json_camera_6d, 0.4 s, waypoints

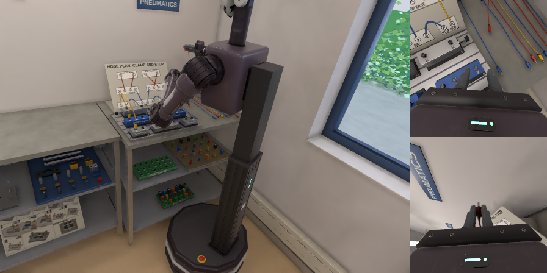R -124 -596 1737, -93 -27 26, 2 66 75, 13. L -134 -219 1595, -12 40 91, 99 11 9, 40. Base. Camera 1612, 14 -85 -51
{"right": {"position": [-0.124, -0.596, 1.737], "rotation": [0.370, -0.701, 0.609, 0.020, 0.662, 0.749], "gripper": 0.013}, "left": {"position": [-0.134, -0.219, 1.595], "rotation": [0.067, -0.908, 0.413, 0.990, 0.112, 0.085], "gripper": 0.040}, "base": [0.000, 0.000, 0.000]}

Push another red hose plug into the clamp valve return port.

{"right": {"position": [-0.123, -0.600, 1.734], "rotation": [0.373, -0.680, 0.631, -0.020, 0.674, 0.738], "gripper": 0.000}, "left": {"position": [-0.134, -0.219, 1.595], "rotation": [0.066, -0.908, 0.413, 0.990, 0.111, 0.086], "gripper": 0.040}, "base": [0.000, 0.000, 0.000]}
